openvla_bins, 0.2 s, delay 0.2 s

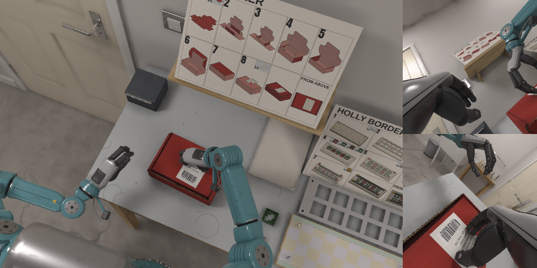R -21 106 1406, 3 35 94, -90 -41 17, 47, tips 15 17 124, 21 79 125, 4 77 125. L -232 73 1340, 52 -41 75, -33 71 62, 16, tips 15 -32 125, 21 -62 125, 4 -62 125. Base. Camera 2281, 0 -39 -92

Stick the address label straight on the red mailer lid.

131 123 130 128 128 128 122 128 128 128 128 127 128 128 128 128 128 128 128 128 128 128 42 128 128 128 128 128 128 128 128 128 128 128 128
